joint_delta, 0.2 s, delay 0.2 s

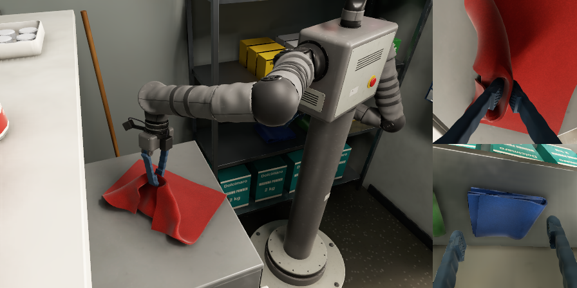R joints -32 8 -5 131 24 -84 34, 325 -241 142, 48 0 -88, 0 100 0, 124. L joints 69 127 -85 117 -123 91 -16, 146 690 404, -9 19 -98, 30 -93 -21, 4. Camera -480 994 1037, 61 -52 -60, -65 -76 0

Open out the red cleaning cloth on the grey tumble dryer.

R500500500500500501500500 L472412438630336512746496
